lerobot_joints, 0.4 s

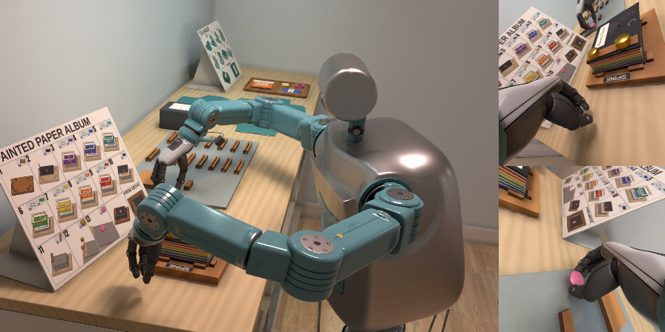R joints 95 72 -72 118 77 -64 22, 538 -285 32, 0 0 -100, 90 43 0, 27, tips 15 25 124, 24 67 125, 6 67 125. L joints 106 46 -82 82 110 -67 -36, 614 197 48, 0 0 -100, -36 93 -1, 10, tips 15 -34 125, 21 -59 125, 4 -59 125. Torso joints 154. Base. Camera 641 1315 717, -18 -92 -35, -98 16 9
{"right_j1.pos": 95.1, "right_j2.pos": 72.4, "right_j3.pos": -71.8, "right_j4.pos": 118.2, "right_j5.pos": 77.4, "right_j6.pos": -63.6, "right_j7.pos": 22.2, "right_grip.pos": 28, "right_thumb_x.pos": 15.4, "right_thumb_y.pos": 25.5, "right_thumb_z.pos": 123.9, "right_index_x.pos": 24.0, "right_index_y.pos": 67.3, "right_index_z.pos": 125.2, "right_middle_x.pos": 6.4, "right_middle_y.pos": 66.7, "right_middle_z.pos": 125.5, "left_j1.pos": 106.4, "left_j2.pos": 46.1, "left_j3.pos": -82.1, "left_j4.pos": 81.8, "left_j5.pos": 110.1, "left_j6.pos": -66.9, "left_j7.pos": -36.3, "left_grip.pos": 10, "left_thumb_x.pos": 15.3, "left_thumb_y.pos": -34.5, "left_thumb_z.pos": 124.7, "left_index_x.pos": 21.0, "left_index_y.pos": -59.3, "left_index_z.pos": 125.1, "left_middle_x.pos": 3.6, "left_middle_y.pos": -59.4, "left_middle_z.pos": 125.2, "t1.pos": 154.2, "forward.pos": 0.0, "left.pos": 0.0, "turn_left.pos": 0.0}

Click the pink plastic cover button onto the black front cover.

{"right_j1.pos": 96.2, "right_j2.pos": 72.1, "right_j3.pos": -70.9, "right_j4.pos": 117.9, "right_j5.pos": 78.7, "right_j6.pos": -65.1, "right_j7.pos": 21.8, "right_grip.pos": 12, "right_thumb_x.pos": 16.8, "right_thumb_y.pos": 40.2, "right_thumb_z.pos": 119.9, "right_index_x.pos": 22.9, "right_index_y.pos": 59.9, "right_index_z.pos": 123.4, "right_middle_x.pos": 6.1, "right_middle_y.pos": 59.4, "right_middle_z.pos": 122.8, "left_j1.pos": 106.3, "left_j2.pos": 46.1, "left_j3.pos": -82.1, "left_j4.pos": 81.8, "left_j5.pos": 110.1, "left_j6.pos": -66.9, "left_j7.pos": -36.3, "left_grip.pos": 10, "left_thumb_x.pos": 15.3, "left_thumb_y.pos": -33.9, "left_thumb_z.pos": 124.4, "left_index_x.pos": 20.9, "left_index_y.pos": -59.4, "left_index_z.pos": 125.0, "left_middle_x.pos": 3.5, "left_middle_y.pos": -59.6, "left_middle_z.pos": 125.3, "t1.pos": 154.2, "forward.pos": 0.0, "left.pos": 0.0, "turn_left.pos": 0.0}
